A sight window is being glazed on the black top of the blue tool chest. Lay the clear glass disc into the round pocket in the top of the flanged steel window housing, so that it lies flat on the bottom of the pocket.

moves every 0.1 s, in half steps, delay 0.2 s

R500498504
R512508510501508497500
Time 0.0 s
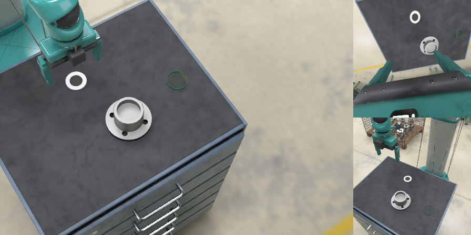C564 R458779412500600500583500556110e414720444

R529522519505522491500
R547536528509538487500
R562546530512548483500
R572552534513554480500
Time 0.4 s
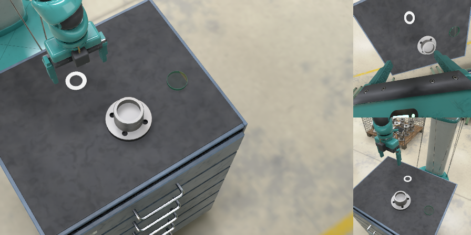C564 R462782414504600503589495546110e414723444

R575554534514556482500
R572554538514556484500
R574554542517556485500
R572554543517554485500
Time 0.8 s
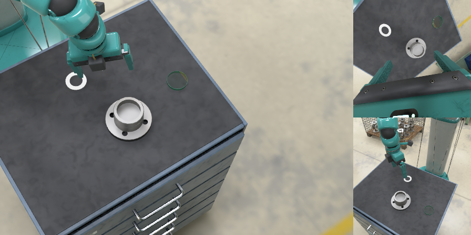C564 R477794421518598508598481506110e418735445

R567550541517554485500
R562550541520556486500e510564515
R561550542520556486500
R560548540520556486500
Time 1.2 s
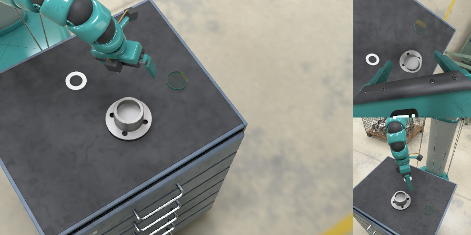C564 R492806429532594511590474464110e423748448

R560548540522554487500
R558542536522554485500
R553542536523554484500
R550538533522552482500
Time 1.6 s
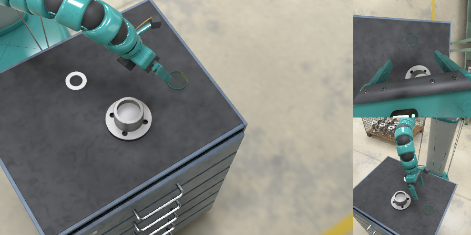C564 R505816437544589510565477428110e426760453

R544536530524552481500
R540532527525552479500
R533528526524550477500
R524522522521544479500
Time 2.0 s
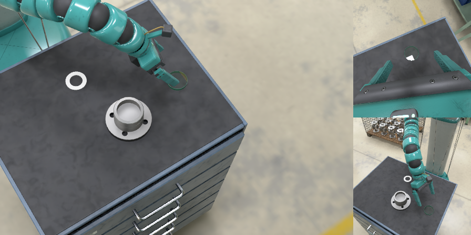C564 R515824443558581506529486405110e427776461

R514514515517534480500
R508506507511522486500
hold
hold
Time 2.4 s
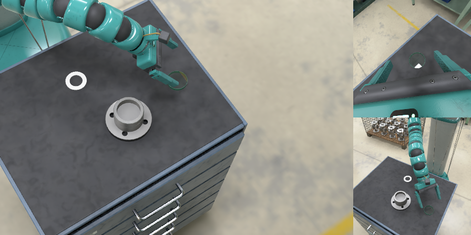C564 R519829447569572499499499400110e426791470

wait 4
R500496504
hold
hold
R500502500500500500472
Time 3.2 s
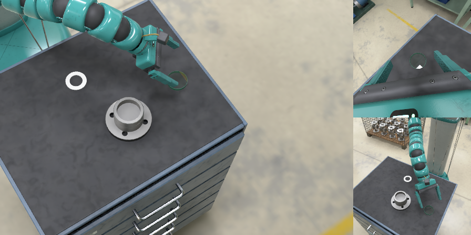C564 R520829447570571498497500400110e425794472

R505514496
R509528491
R512540492
R510542493
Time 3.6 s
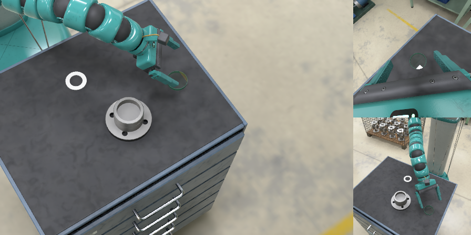C564 R520830447570571498497500400098e425793471

R507540496
R504532498
R501522502
R501510502
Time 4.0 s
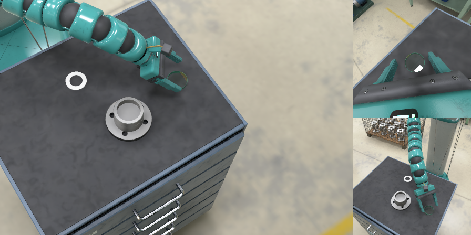C564 R523839445570571498498500400082e426793468

hold
hold
hold
R499498503500500500471
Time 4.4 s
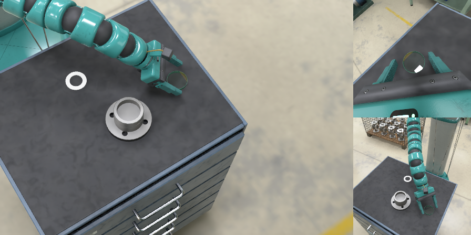C564 R523843445570571498497500400082e427793468

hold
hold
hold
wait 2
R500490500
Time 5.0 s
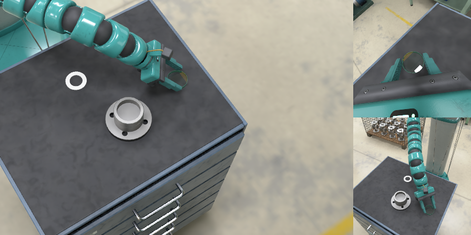C564 R523843445570571498497500400056e427793468

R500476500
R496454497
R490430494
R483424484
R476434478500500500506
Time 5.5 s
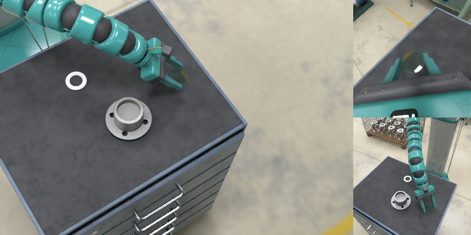C564 R523838444570571498497500400057e426792468

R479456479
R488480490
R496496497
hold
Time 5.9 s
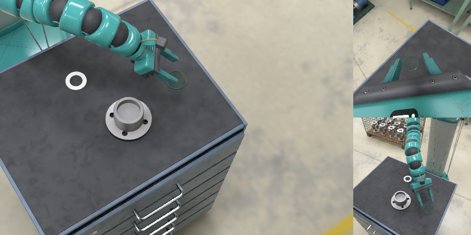C564 R519824440571571498497500400057e424789466

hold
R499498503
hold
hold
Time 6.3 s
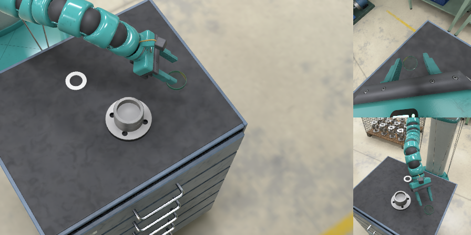C564 R518823439570571498497500400053e424788465

hold
R505518511500500500529
R512540521
R516556523
R514560520
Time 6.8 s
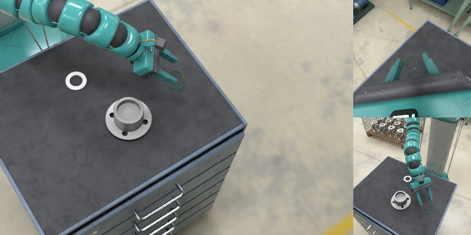C564 R519825440570571498497500400053e424789466

R508558516500500500500
R503546510
R501532506
R500520504
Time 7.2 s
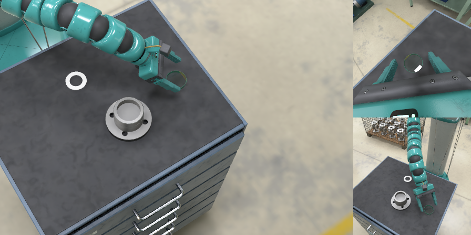C564 R522838444570571499497501400082e426793468

R499508503
hold
hold
R501498502500500500471
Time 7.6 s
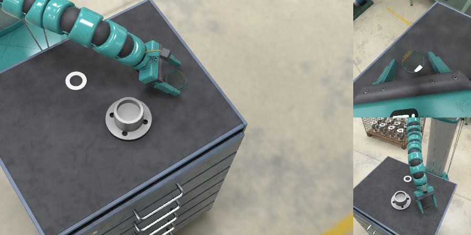C564 R522843444570571498497500400082e426795468

hold
hold
hold
hold
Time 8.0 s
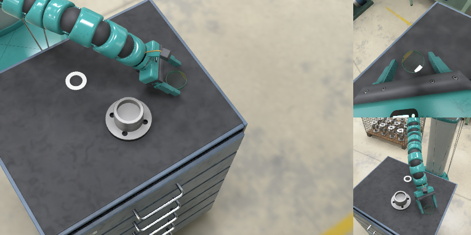C564 R522843444570571499497501400081e426795468

hold
R499494503
R498480501
R498464501
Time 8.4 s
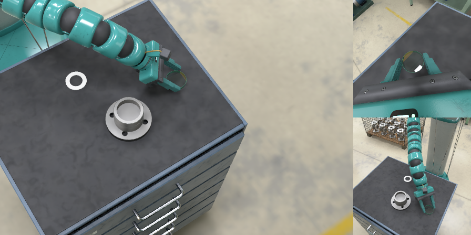C564 R522843444570571499497501400057e426795468

R494442496
R488426490
R480426483
R477440480
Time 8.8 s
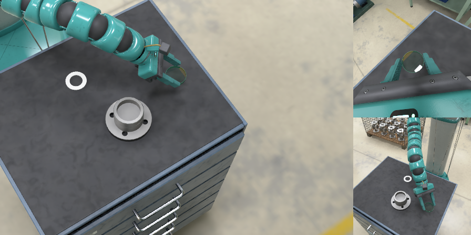C564 R521833443570571498497500400057e425793469

R486464485
R496488495
hold
hold
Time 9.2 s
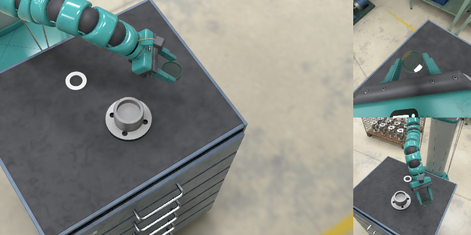C564 R517823440570571499497501400057e424789466

R475492481
R448486457
R431484436
R425488425
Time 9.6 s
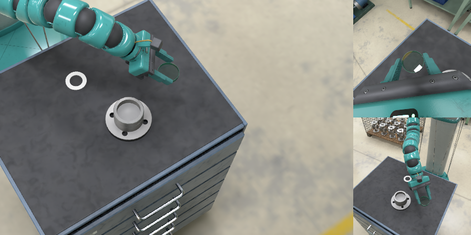C564 R514823437570571498497500400057e422790465

R428496426
R434504434
R446510449
R461512461
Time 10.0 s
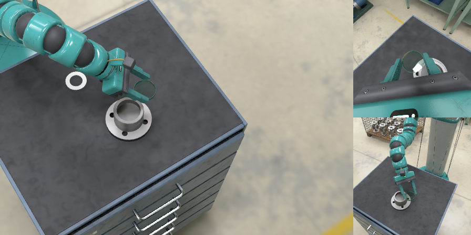C564 R498821422570571498497500400057e412792456

R474510475
R487504486
R495500494
hold
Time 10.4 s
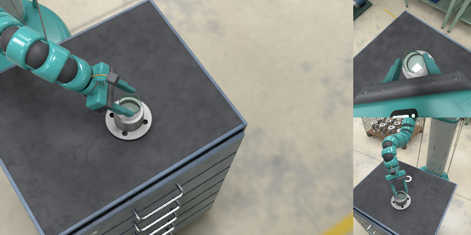C564 R490824414570571499498501400057e405794450

hold
R499498503
hold
R499502498
R500508496
R500512496
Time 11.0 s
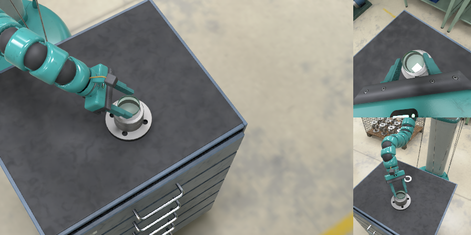C564 R490824414570571499497501400057e405795449

R500512500
R501510502
R501508502
hold
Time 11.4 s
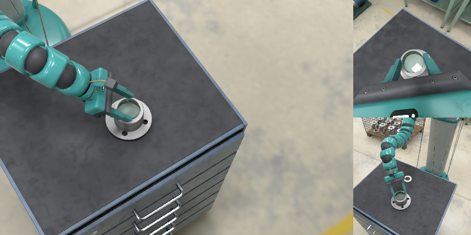C564 R490826412570571499497501400057e404795449

hold
hold
R502498504500500500514
R502498504500500500509
hold
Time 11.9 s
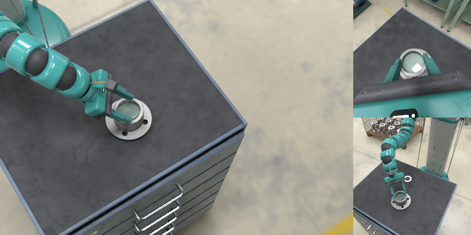C564 R490828412570571499497501400057e404796449

hold
hold
hold
hold
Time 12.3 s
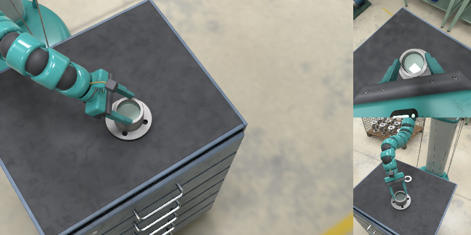C564 R490828412570571499497501400066e404796449

hold
R499478503500500500540
R498454501500500500540
R492430502498500501540
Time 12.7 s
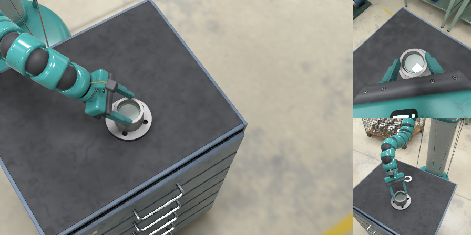C564 R490827412570571499497501400066e404796449

R484418503498500501540
R475424503500500500528
R470438503
R479466503
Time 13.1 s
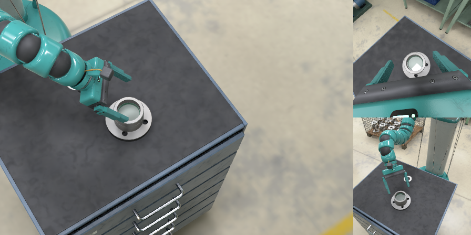C564 R487812412570571498497500400106e404789448

hold
hold
hold
hold
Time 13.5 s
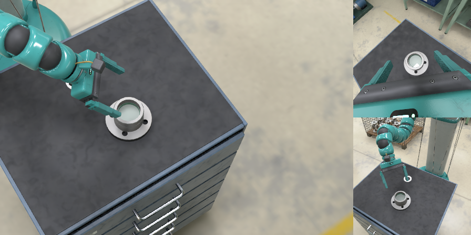C564 R484806412570571498497500400110e402786446

hold
hold
hold
hold
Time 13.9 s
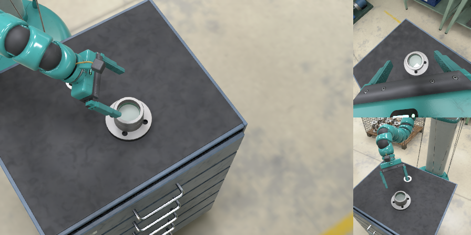C564 R484806412570571498497500400110e402786446

hold
hold
hold
hold
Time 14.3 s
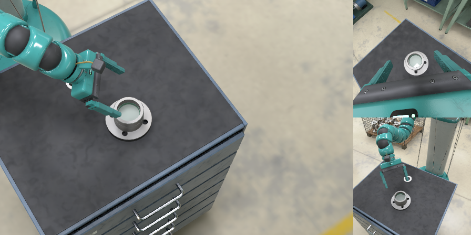C564 R484806412570571498497500400110e402786446

done
